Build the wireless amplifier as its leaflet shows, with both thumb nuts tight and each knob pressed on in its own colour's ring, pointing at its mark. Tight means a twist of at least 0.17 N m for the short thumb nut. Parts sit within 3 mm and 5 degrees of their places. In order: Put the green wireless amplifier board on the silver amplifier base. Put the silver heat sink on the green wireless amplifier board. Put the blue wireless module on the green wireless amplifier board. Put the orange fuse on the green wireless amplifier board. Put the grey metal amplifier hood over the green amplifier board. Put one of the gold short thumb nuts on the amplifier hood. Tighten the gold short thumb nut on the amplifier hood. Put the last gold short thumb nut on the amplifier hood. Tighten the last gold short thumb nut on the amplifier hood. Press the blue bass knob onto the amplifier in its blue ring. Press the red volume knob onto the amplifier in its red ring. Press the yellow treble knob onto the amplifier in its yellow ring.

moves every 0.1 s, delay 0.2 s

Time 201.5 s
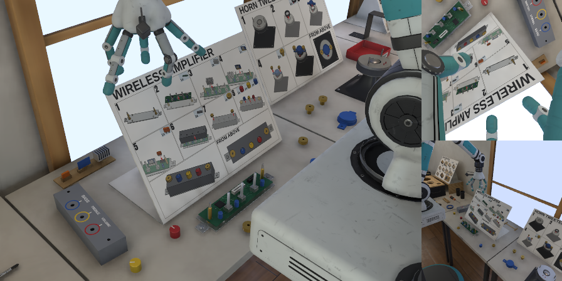C535 R468600449501600500429501570094t500444647i613463629m532544647r468544647l389464631e539492395

R469503523499500502500t500511500m496495500r503496500
R469505523499500502500t500511500m497496500r503496500
R468506524499500502500t500505500m497496500r503496500
R471509522499500502500t500505500m497496500r503496500
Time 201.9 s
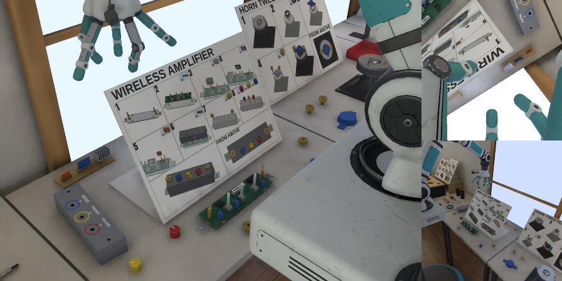C535 R451599460500600498428501569066t500457647i613463629m524533647r476533647l389464631e528500404

R477515518t500505500m497496500r503496500
R483522514500500502500t500505500m497496500r503496500
R489530510t500504500m497496500r503496500
R493535507t500501500m500499500r500499500
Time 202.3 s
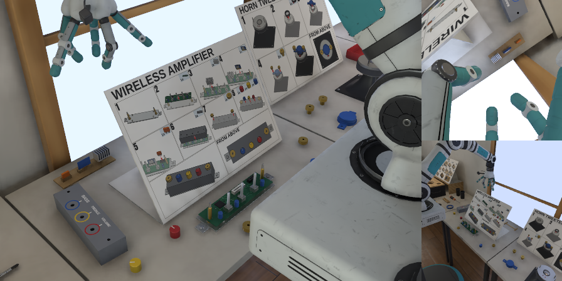C535 R439603468498600496428502569056t500465647i613463629m521529647r479529647l389464631e517511412

R495538505t500506498i499500501m497496498r503496498l499500499
R497540504t500501500i501500500m499499500r501499500l498500498
R497541503t500503499i500500501m498498499r502498499l499500499
R498540503t500508497i496501504m496494498r504494498l501500500
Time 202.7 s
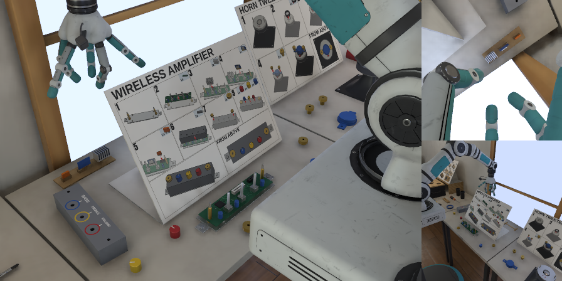C535 R433620473497600496428501569046t500470646i612463629m518525646r482525646l389464631e511520417

R499540502t500499501i499500500m500500501r500500501l498499498
R500540501t500501500m500499500r500499500
R501540500t500495502m502502501r498502501l497499498
R502538500i504499496l496499496
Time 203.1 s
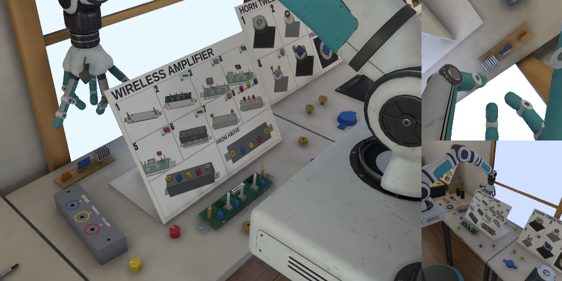C535 R432638474497600496428501569035t500476645i611464631m515521645r485521645l392465633e506529421

R502534500i504499496m501501501r499501501
R502528500l498499498
R501520500
R501511500
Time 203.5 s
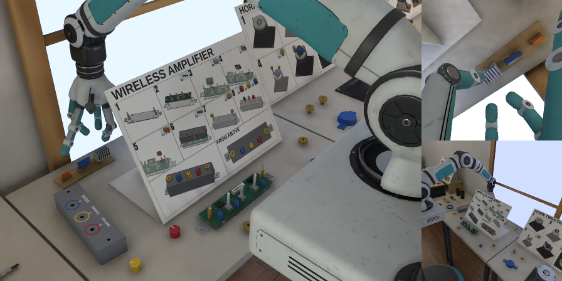C535 R432656474497600496428501569041t500471646i609464632m517523646r483523646l388464630e503538424

R502504500
hold
hold
hold
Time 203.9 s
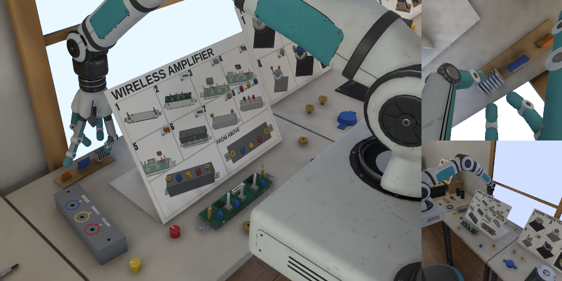C535 R432662474497600496428501569042t500471647i609465633m517524647r483524647l387463629e501542425

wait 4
R501501500500499500500
R500505500500498500500
R500508500
R500509500m499500500r501499500
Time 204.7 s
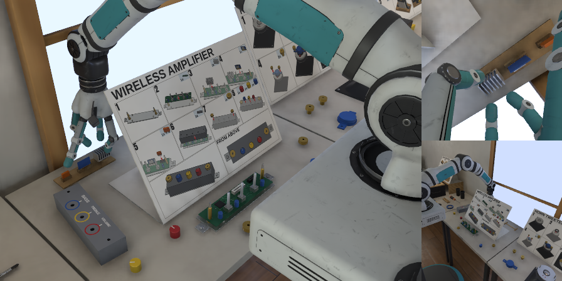C535 R432663474497600496427500568042t500471647i609465633m517524647r483524647l387463629e501542425

R501508500t500501500m499499500
R501506500m499498500r501498500
R501505500t500502499m499498499r501498499
R501503500t500506498i502499498m496495498r504495498l503501503
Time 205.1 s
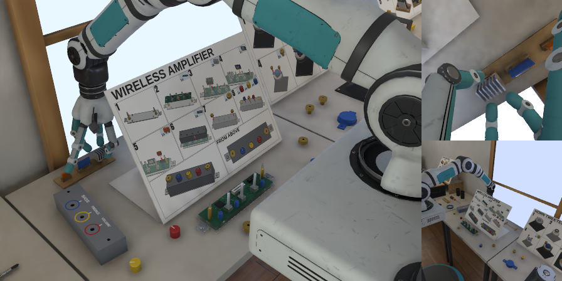C535 R431667474497600496427501568041t500471647i609465633m517523647r483523647l387463629e500546426

Rt500500501i504499496m499500500r501500500l500501500
R501499500t500504499i503499498m497496499r503497499l501501501
Rt500499501i504499496m501501501r500501501l499500499
Rt500503501m499498501r502497501
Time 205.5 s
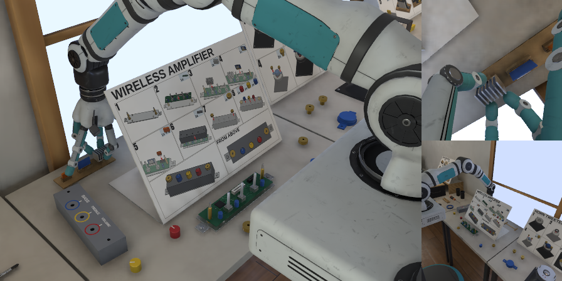C535 R431668474497600496427501568034t500474646i609465633m515520646r486520646l389464631e500547426

Rt500503501m498497501
Rt500505500r503496500
Rt500506500m497495500r503495500
Rt500505500m497495500r503495500
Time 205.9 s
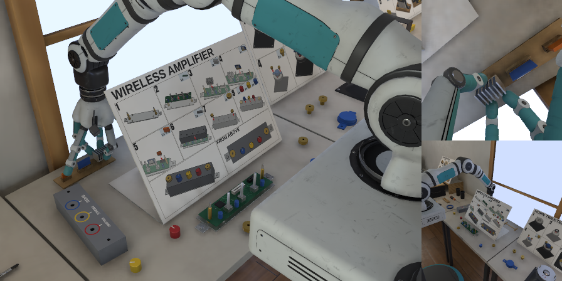C535 R431668474497600496427501568029t500478647i612464629m513518647r487518647l389464631e500547426

Rt500501500m497495500r503495500
Rt500505497i499500501m497496497r502496497
Rt500511494i496501504m495493495r505493495l501500501
Rt500517490i494502505m493490492r507490492l504501504
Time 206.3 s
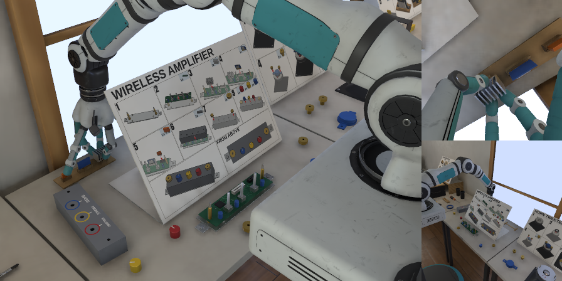C535 R431668474497600496427500568022t500480648i613464629m511515648r489515648l389464631e500547426

Ri494502505l507502506
Rt500516491i494502505m495489494r505489494l507502506
Ri494502505m496489495l506502505
Ri494502504m497489495r503488494l505501503
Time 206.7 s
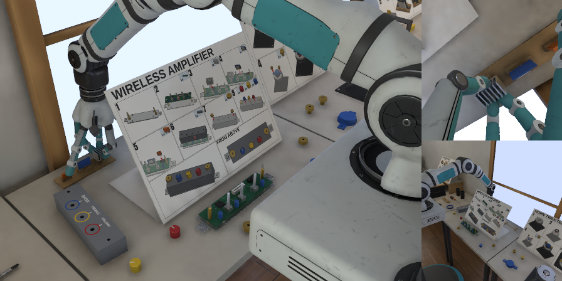C535 R431668474497600496427501568018t500482646i607465634m508514645r492515646l394466635e500547426

Ri494502504
Ri494502504
Rt500515492i493502504l499500499
R501498500
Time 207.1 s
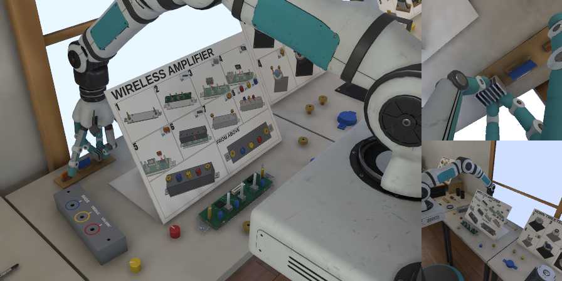C535 R431668474497600496427501568018t500482646i600468639m509514646r491514646l403468642e500547426

R501497500i494502503m497488494r503487494
R501494500t500516491i494502503m498488494
R501492500
R501491500
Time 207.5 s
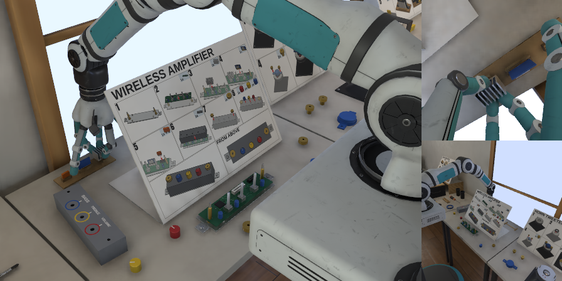C535 R431668474497600496427500568018t500482646i594470643m509514646r491514646l405469643e500547426

R502490500
R502489500r502487494
R502490500
R501493500
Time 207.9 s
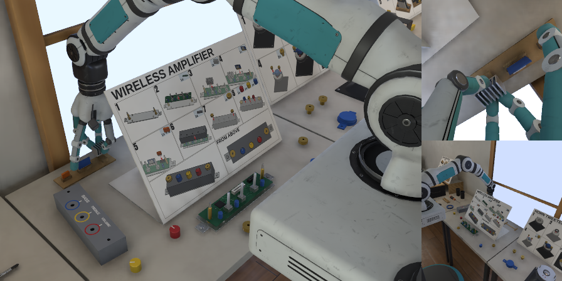C535 R431664474497600496427500568018t500481646i589471645m509514646r491514646l405469643e501544425

Rm499488495r502487494
R501498500
hold
hold
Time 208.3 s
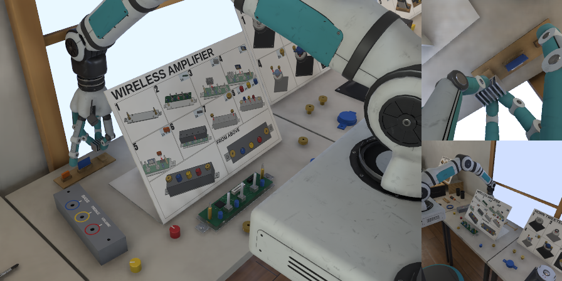C535 R431662474497600496427500568018t500481646i589471645m509514646r491514646l405469643e501543425

R502492499
R502483499m499487494r501487494
R501472499
R502464499
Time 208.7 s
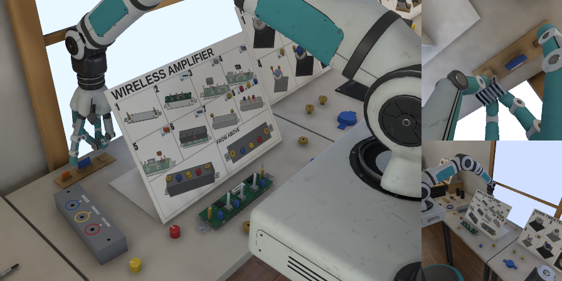C535 R431660474497600496427501568018t500481646i589471645m509514646r491514646l405469643e501542425

R503457499
R503452499
R503450499
R504450498
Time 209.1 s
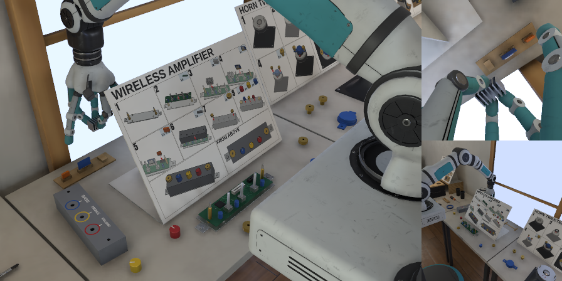C535 R432643474497600496427500568018t500481646i589471645m510514646r491513646l405469643e505533422

R506450497m500487494r500487494
R507450496
R508451496
R508452495
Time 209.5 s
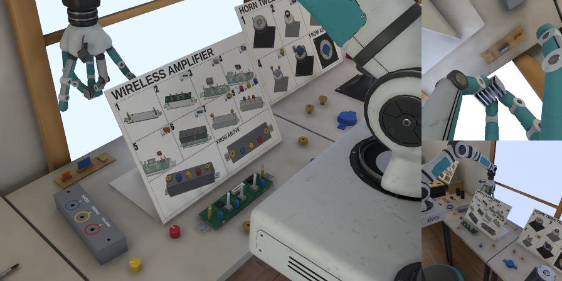C535 R433621473497600496427500568019t500481647i589471645m510513646r490513646l405469643e510521418

R510458494500498500500
R512466493500495500500
R516478491500489499500
R519488489501483499500
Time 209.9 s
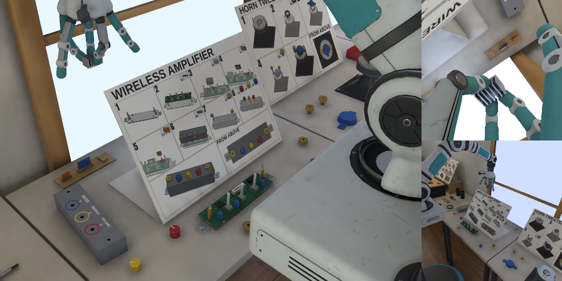C535 R437602470497600497425500566018t500481647i589471645m510513646r490513646l405469643e516512413

R520493488501481499500
R522495487501481499500m501488495r499487495
R522496487501481499500
R522496487501482500500
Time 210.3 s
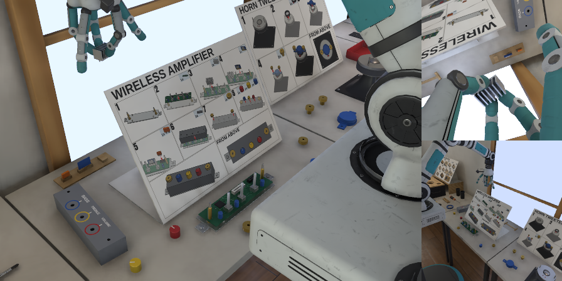C535 R443597466498600497413500549018t500481647i589471645m510513646r490513646l405469643e523505408

R522496487501482500500
R523496487501481499500
R523497487501481499500
R522499488501481499500
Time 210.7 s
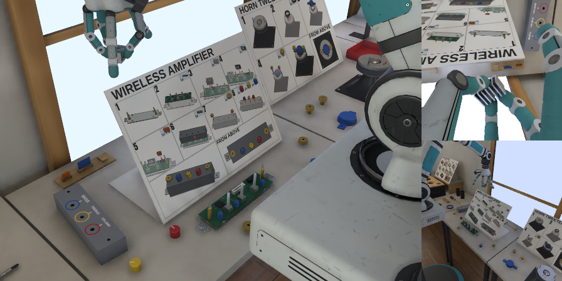C535 R454595460499600499402499518019t500481647i589471645m510513646r490513646l405469643e530498403

R522501488500482499500
R521502488500482500500
R521503489500481500500
R521505489500481500500
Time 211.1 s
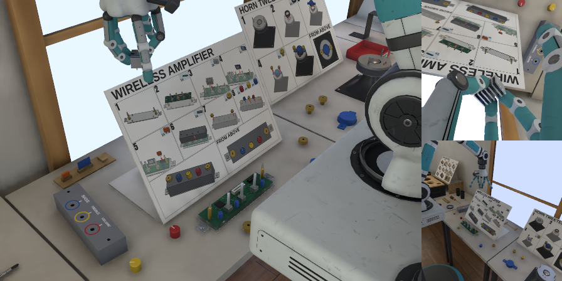C535 R463596454500600500401500489019t500481647i589471645m510513646r490513646l405469643e537493397

R521506489500482500500
R521506489499482499500
R521506489499481500500
R521506489500481500500t500518490m502488495
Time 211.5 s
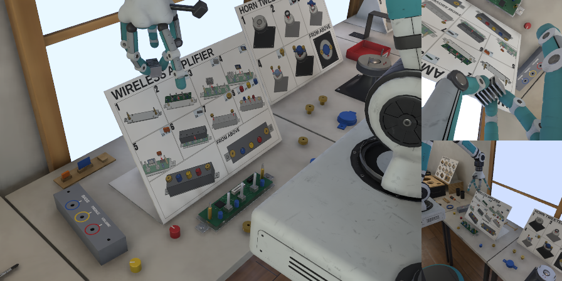C535 R472598449500600501408500461019t500481647i589471645m510513646r490513646l405469643e543490393

R521506489500482500500
R521506489500482500500
R521506489500481500500
R521506489500481500500
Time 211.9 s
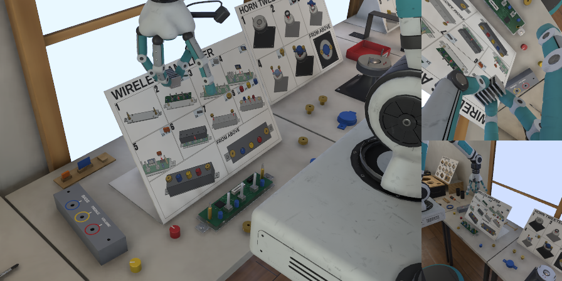C535 R481602444500600500423500436019t500481647i589471645m511513646r490513646l405469643e549488389

R520507489500482500500
R518508490500481499500
R515511492500481499500
R512514494500482499500
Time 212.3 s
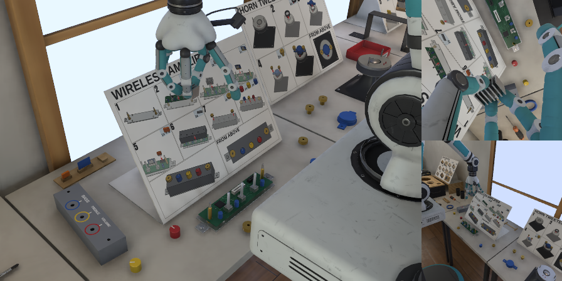C535 R489605439500600500445500416019t500481647i589471645m511513646r490513646l405469643e554486385

R511516495500482499500
R509517496500481500500
R509518497500481500500
R509518497500481499500
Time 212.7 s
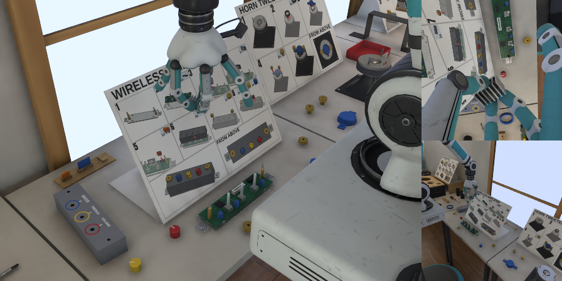C535 R494612436501600501472501404019t500481647i589471645m511513646r490513646l405469643e555486385

R509518497500482499500
R509517496500482500500
R509517496500481500500
R509517497501481500500
